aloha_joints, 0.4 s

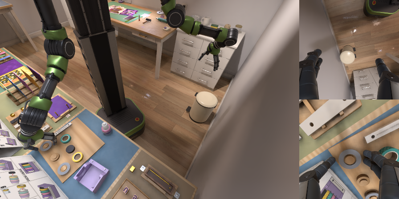R joints 43 1 72 -40 -54 -107, 333 -536 27, 0 0 -100, 13 99 0, 68, tips 0 -43 146, 12 42 146, -12 42 147. L joints 41 33 51 -27 -113 -45, 443 593 169, 0 0 -100, -100 0 0, 126, tips 0 75 145, 12 -74 147, -12 -74 147. Torso joints 843. Base. Camera 882 -278 761, -51 40 -76, 59 81 3
[0.712, 0.570, 0.887, -0.474, -1.979, -0.785, 1.00, 0.000, 0.075, 0.145, 0.012, -0.074, 0.147, -0.012, -0.074, 0.147, 0.758, 0.016, 1.248, -0.698, -0.937, -1.867, 0.54, 0.000, -0.043, 0.146, 0.012, 0.042, 0.146, -0.012, 0.042, 0.147, 0.843, 0.000, 0.000, 0.000]

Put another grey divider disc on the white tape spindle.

[0.712, 0.570, 0.887, -0.474, -1.979, -0.785, 1.00, 0.000, 0.075, 0.145, 0.012, -0.074, 0.147, -0.012, -0.074, 0.147, 0.758, 0.016, 1.248, -0.698, -0.937, -1.867, 0.28, 0.000, -0.030, 0.146, 0.012, 0.031, 0.147, -0.012, 0.031, 0.147, 0.843, 0.000, 0.000, 0.000]
